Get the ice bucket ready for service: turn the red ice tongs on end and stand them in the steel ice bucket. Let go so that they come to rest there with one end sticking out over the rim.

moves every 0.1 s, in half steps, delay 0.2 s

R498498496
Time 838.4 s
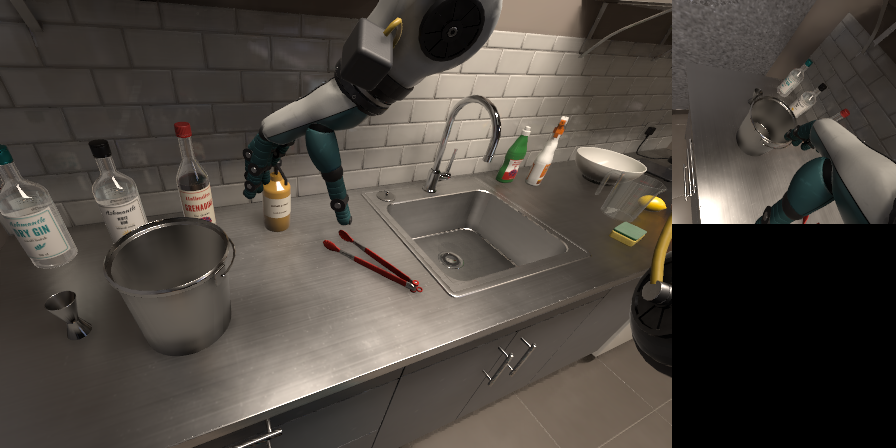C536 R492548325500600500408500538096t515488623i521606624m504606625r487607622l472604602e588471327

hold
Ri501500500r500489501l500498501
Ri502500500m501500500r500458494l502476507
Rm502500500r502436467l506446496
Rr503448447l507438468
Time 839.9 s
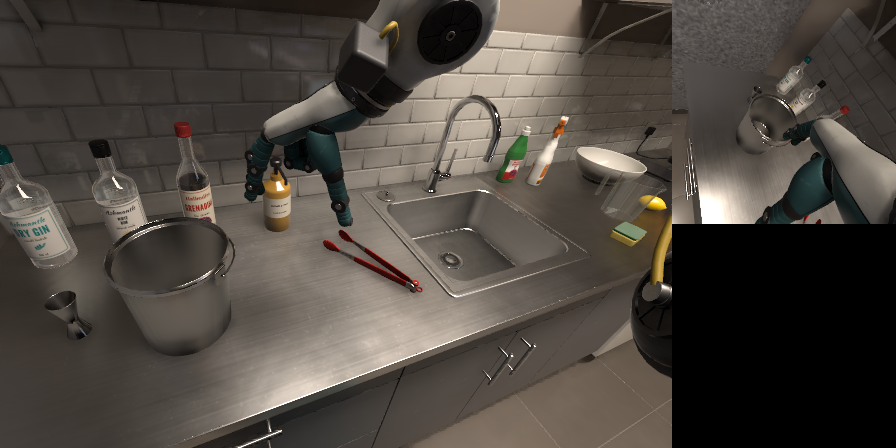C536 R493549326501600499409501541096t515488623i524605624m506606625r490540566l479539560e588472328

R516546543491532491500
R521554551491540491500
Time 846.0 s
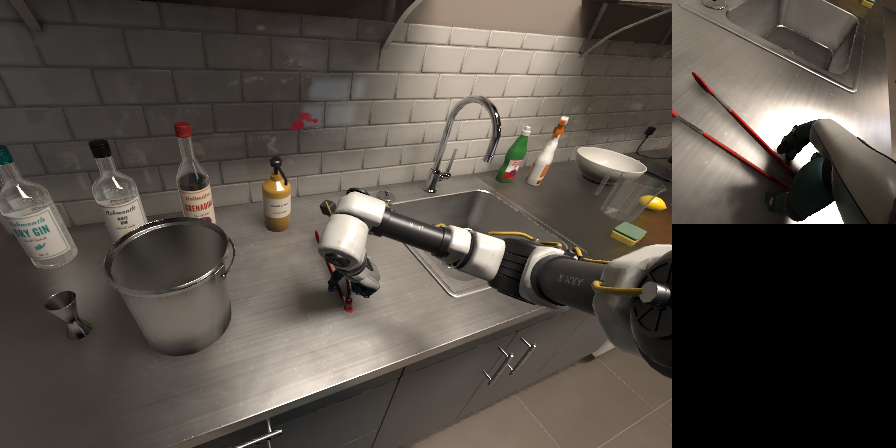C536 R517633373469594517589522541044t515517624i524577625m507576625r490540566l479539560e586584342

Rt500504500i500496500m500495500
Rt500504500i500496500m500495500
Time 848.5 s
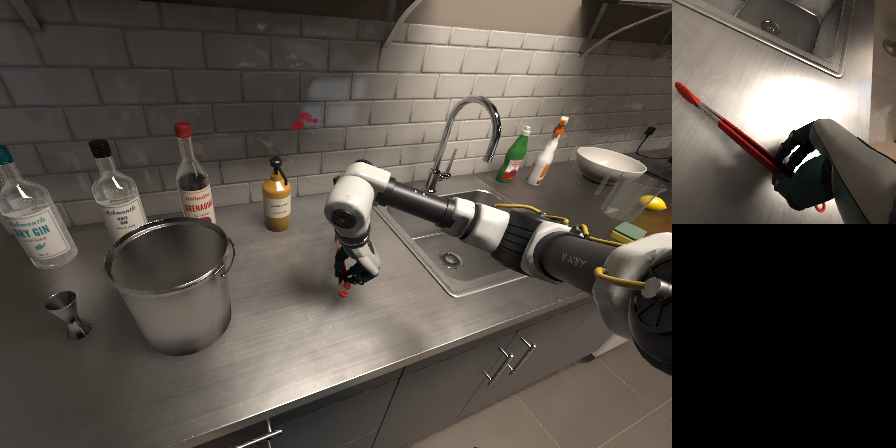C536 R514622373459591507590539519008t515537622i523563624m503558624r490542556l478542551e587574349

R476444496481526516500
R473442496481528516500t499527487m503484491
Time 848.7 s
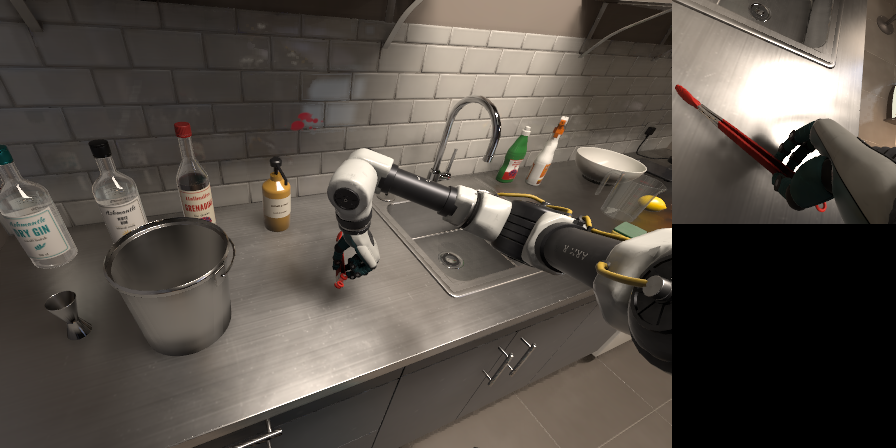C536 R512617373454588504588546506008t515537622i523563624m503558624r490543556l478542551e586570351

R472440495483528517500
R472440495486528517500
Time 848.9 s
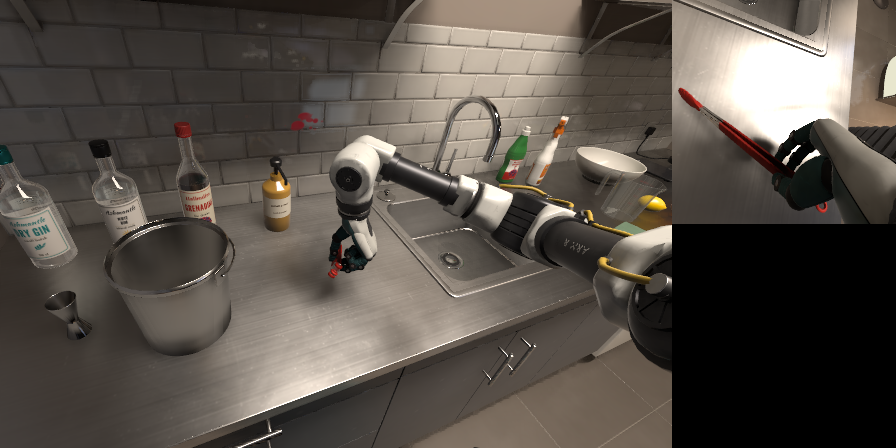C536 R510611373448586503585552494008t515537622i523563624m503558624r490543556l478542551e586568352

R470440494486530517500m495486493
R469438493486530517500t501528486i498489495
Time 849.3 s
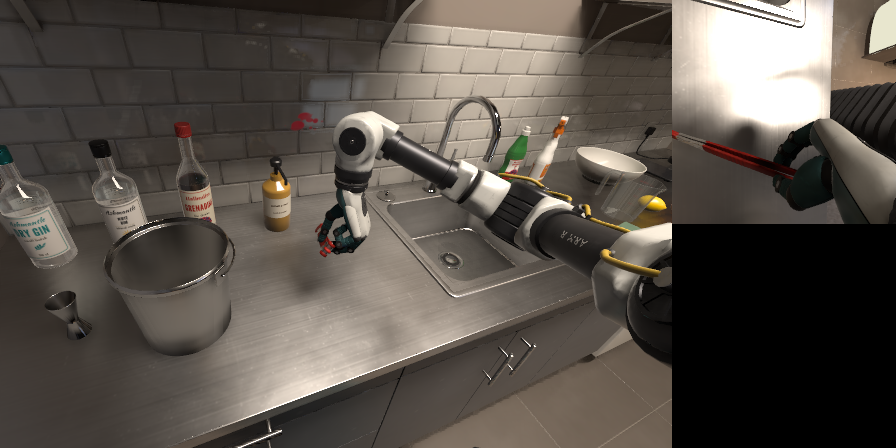C536 R503599372439579505574559469008t513536623i523559623m510559624r490543556l478542551e583565354

R462436491487530515500
R461434492489530516500
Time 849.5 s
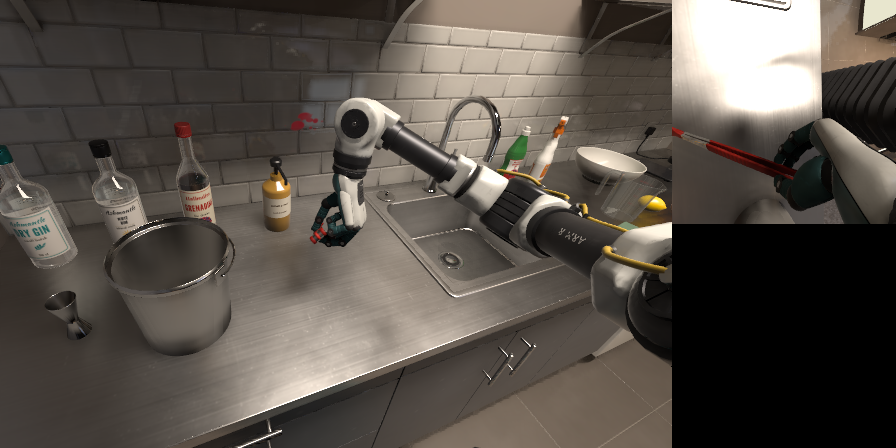C536 R500592372435576508567562458008t512536622i523560623m506560624r490543556l478542551e580565354

R461434492489532516500
R460432491489532516500
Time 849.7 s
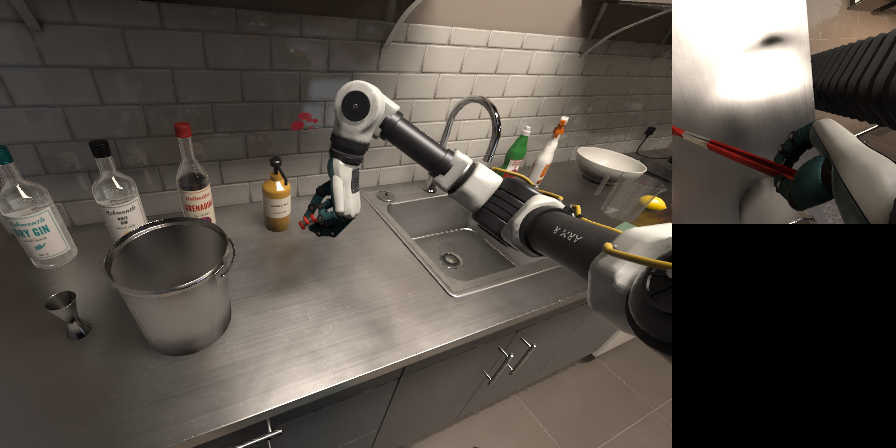C536 R495585371432573511558562447008t512536622i523560623m507560624r490543556l478542551e577565355

R460428491489532516500
R457428492489530516500
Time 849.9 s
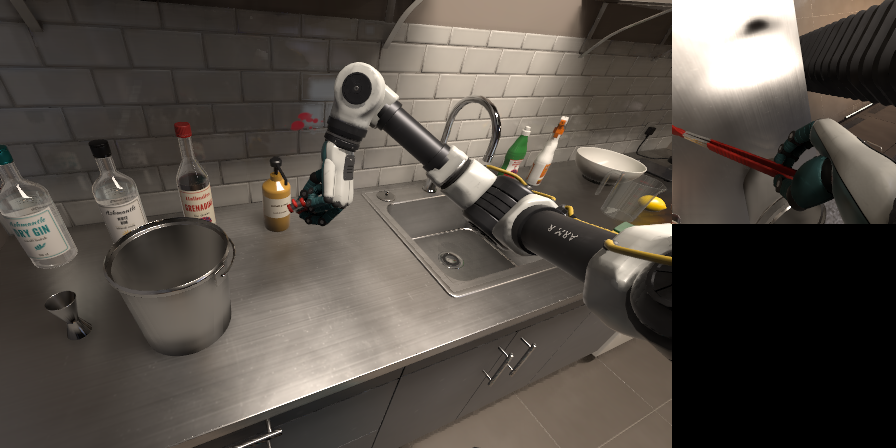C536 R491578371430569517547563438008t512536622i523560623m507560624r490543556l478542551e573565355

R455430491489530516500
R454430492489532516500
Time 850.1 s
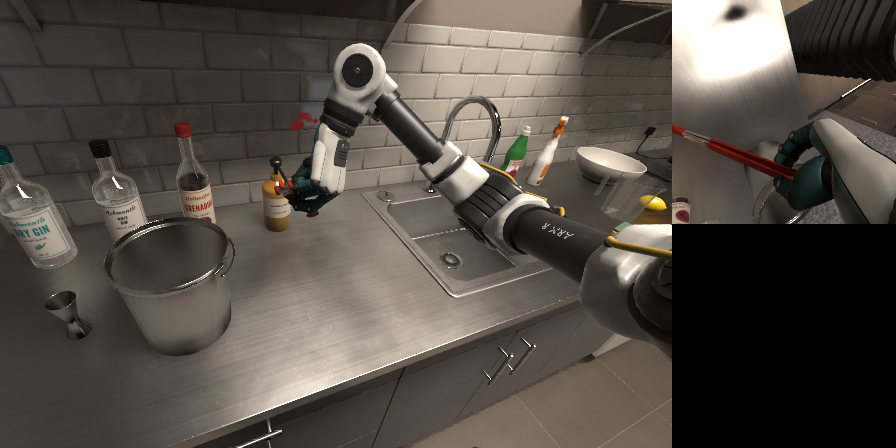C536 R487571371428566522535562430008t513536622i523560623m507560624r490543556l478542551e569564355

R452428496489532516500t505528487
R449426496487530515500
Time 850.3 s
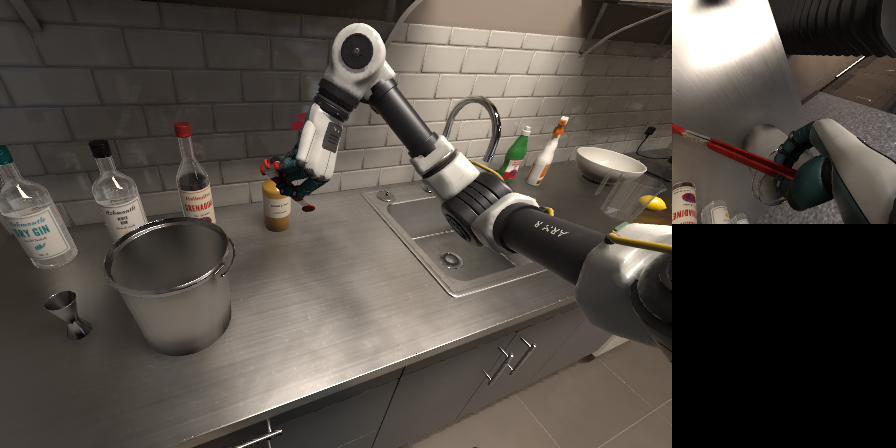C536 R482563370427563527524560424008t513536622i523560623m507560624r490543556l478542551e563564355

R446422497487532515500
R443422497488534514500
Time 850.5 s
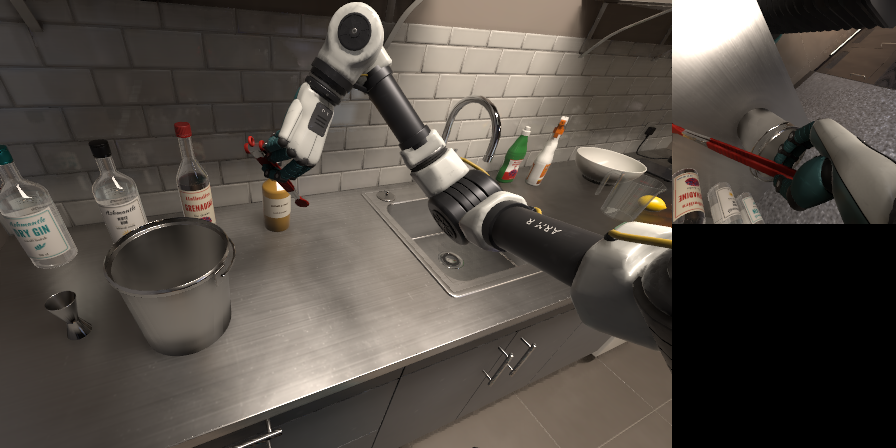C536 R476556371427560533510558419008t513536622i523560623m507560624r490543556l478542551e557563355

R440428495489532512500
R434430490488532511500
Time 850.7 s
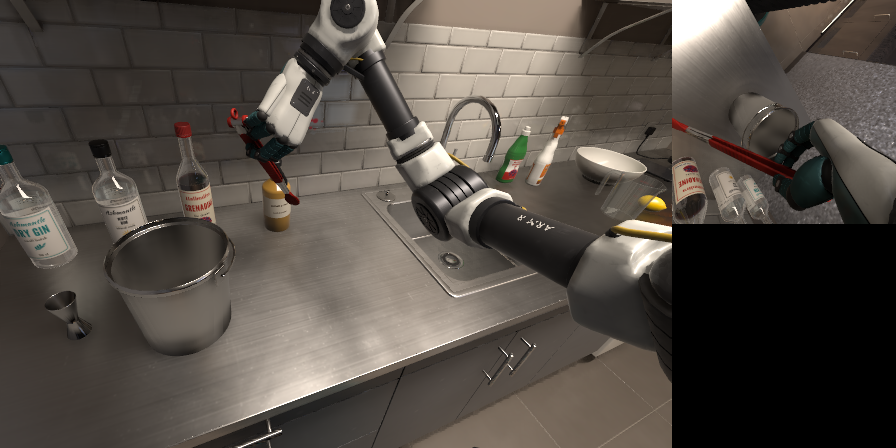C536 R470548371428558539497553415008t514536623i523560623m507559624r490543556l478542551e549561354

R427434486486534510500
R422442482484534506500
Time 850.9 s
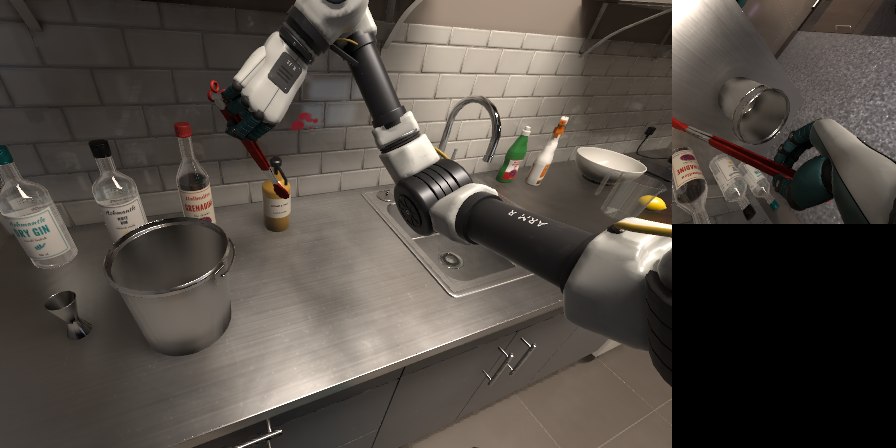C536 R464540371431557544485549414008t514536623i523560623m507559624r490543556l478542551e541558352

R419454480483532503500
R412472480483532503500
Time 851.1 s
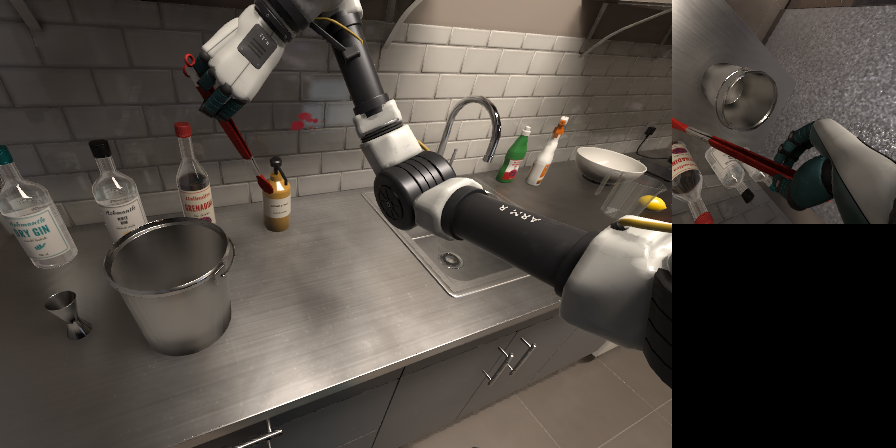C536 R456534370435558549473543414008t514536623i523560623m507559624r490543556l478542551e532554349

R409488480481530503500
R412500483481528503500
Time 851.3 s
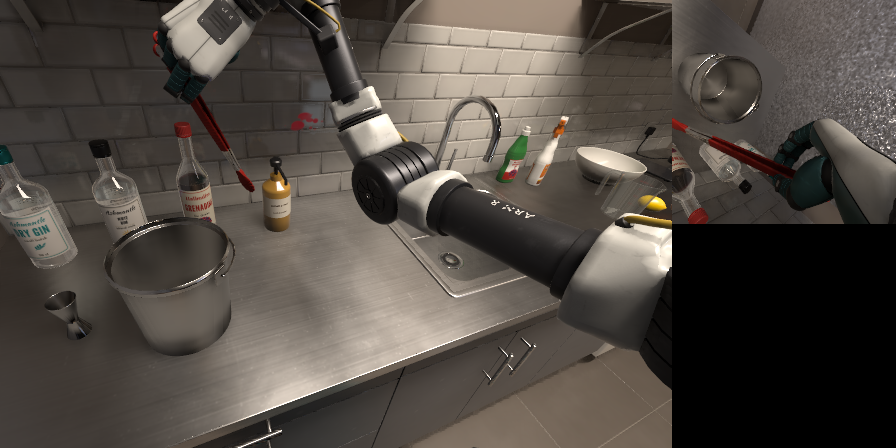C536 R447529369441561553462537415008t514536623i523560623m507559624r490543556l478542551e523549345

R417508486482526502500
R433512487486520502500
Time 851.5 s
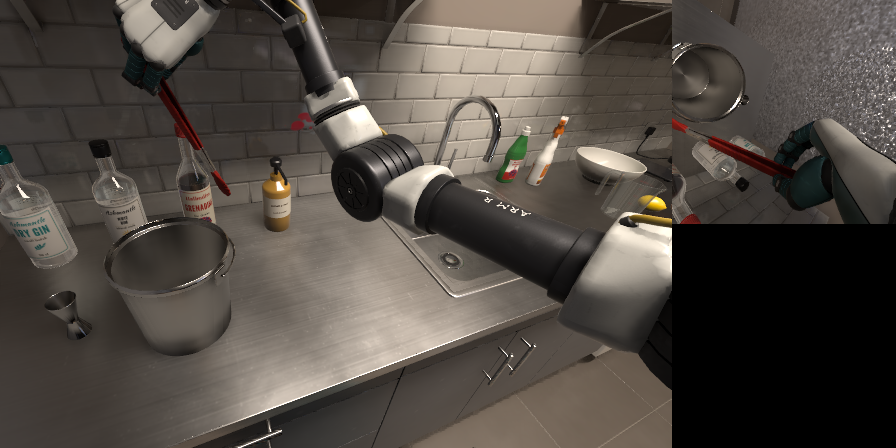C536 R437528367447564555452530418008t514536623i523560623m507559624r490543556l478542551e516545340

R449512489490514503500
R473506493495508504500
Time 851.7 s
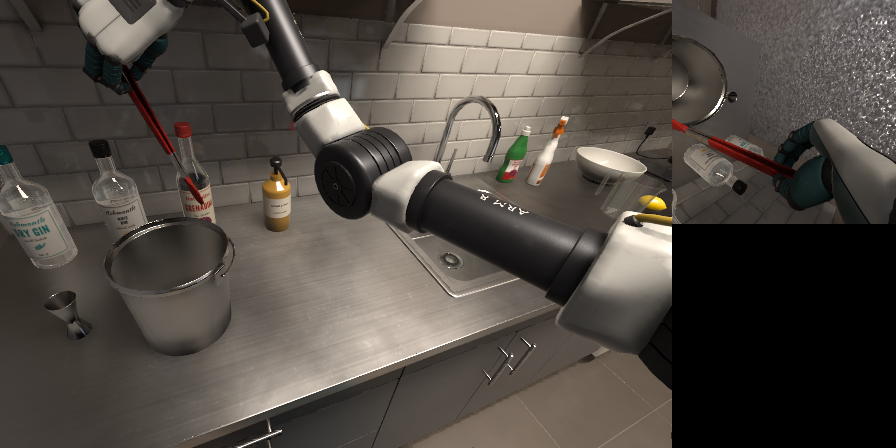C536 R428529366452569555444524421008t514536623i523560623m507559624r490543556l478542551e511542336

Rt505528487m498483491
hold
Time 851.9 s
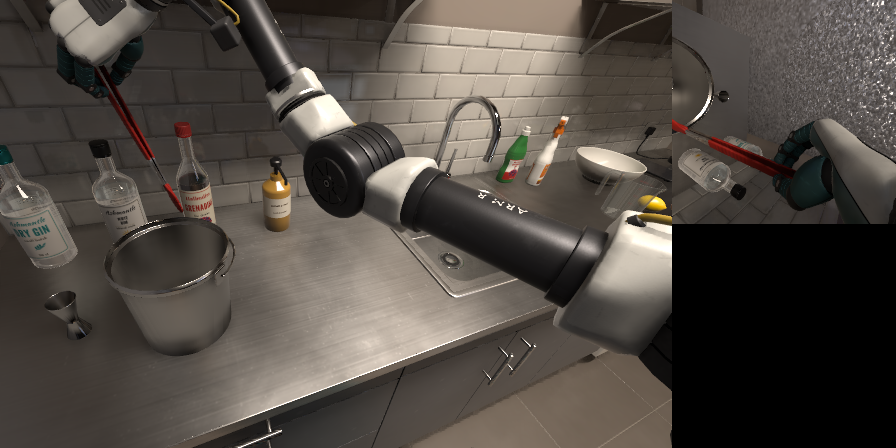C536 R422531365454570554439520423008t514536623i523560623m507559624r490543556l478542551e509540334

hold
hold
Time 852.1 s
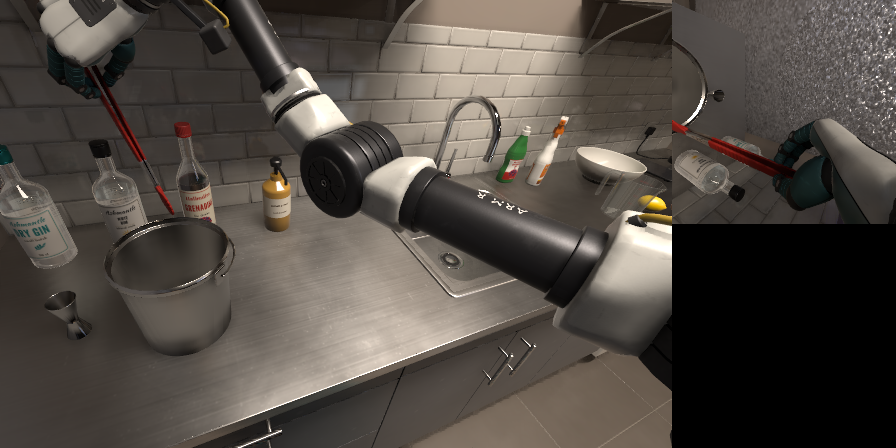C536 R421531365455570555438519424008t514536623i523560623m507559624r490543556l478542551e508540333

hold
hold
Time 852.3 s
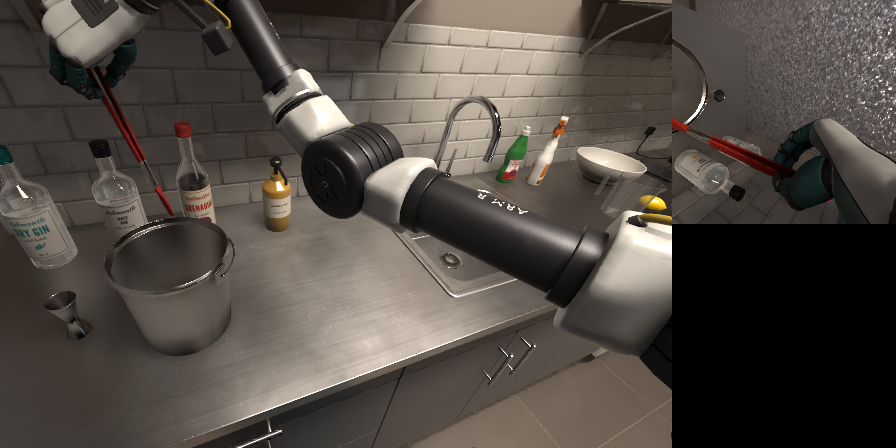C536 R421531365454570555438519424008t514536623i523560623m507559624r490543556l478542551e508540333

R503496495
hold
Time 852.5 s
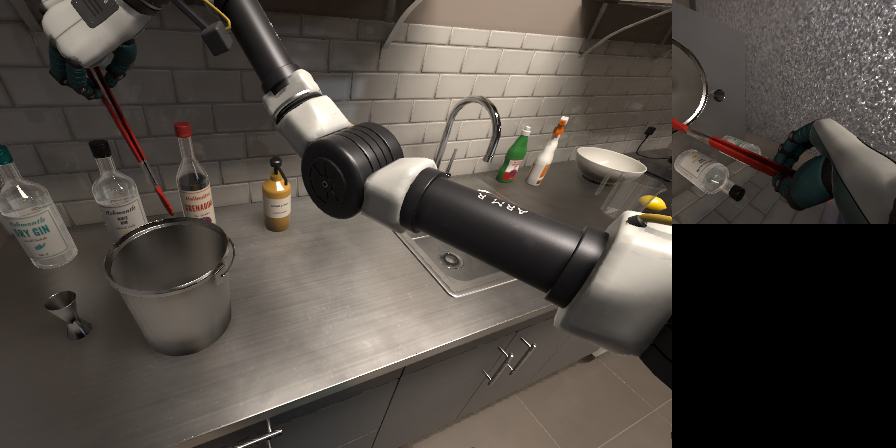C536 R421531365454570555438519424008t514536623i523560623m507559624r490543556l478542551e508540333

hold
hold
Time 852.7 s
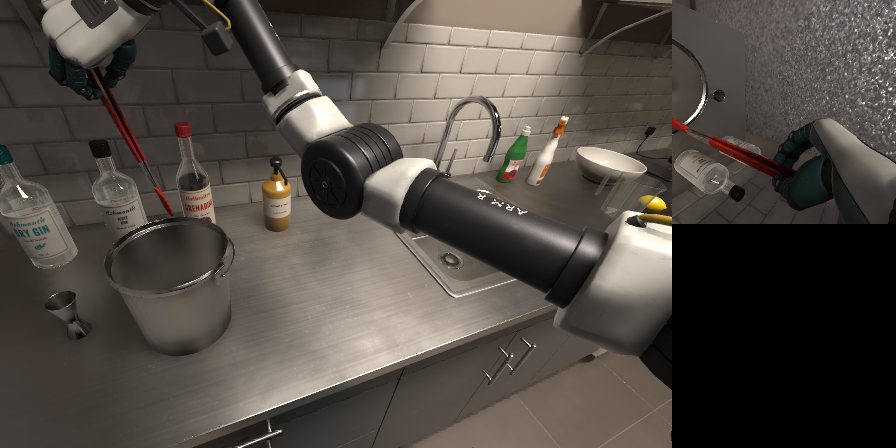C536 R421531365454570555438519424008t514536623i523560623m507559624r490543556l478542551e508541333

R509516491499502502500
R513540485495502507500
R518564481493502510500
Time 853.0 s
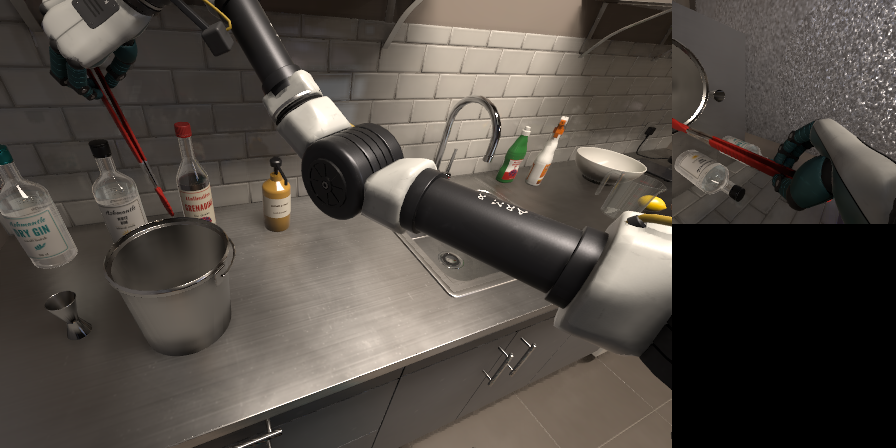C536 R421531365454570555438519424008t514536623i523560623m507559624r490543556l478542551e509541333

R520578482493502510500
R519592484493502510500
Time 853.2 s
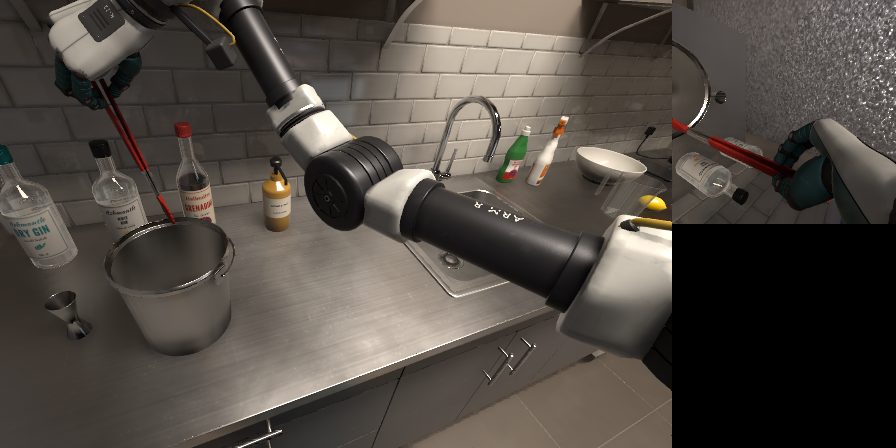C536 R422536363453570554437516424008t514536623i523560623m507559624r490543556l478542551e510547334

R517594490493502510500
R515596493493500507500
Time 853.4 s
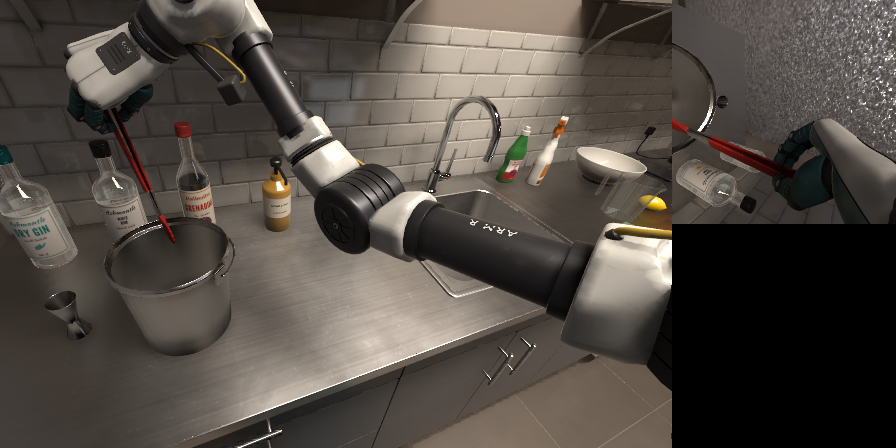C536 R424545362451570553436512424008t514536623i523560623m507559624r490543556l478542551e514557335

R511594495495500507500t506528487
R508592496
